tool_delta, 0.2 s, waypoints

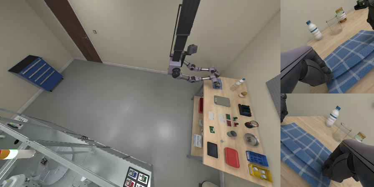R 1175 1462 962, 11 99 7, 99 -10 -13, 0, tips 13 41 124, 21 51 126, 5 58 124, -12 43 56, -28 40 51. L 1233 1462 1151, 8 99 -14, -90 13 42, 0, tips 12 -43 125, 20 -48 125, 5 -57 125, -11 -48 121, -28 -49 109. Base. Camera 1594, -9 85 52, 99 11 0

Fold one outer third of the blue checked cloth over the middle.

R497501508499500501500t503510497i499492498m500500500r500499500l500499501 L499499508501500499501t505488496i499506498m500501500r500500500l500500500 B500500500
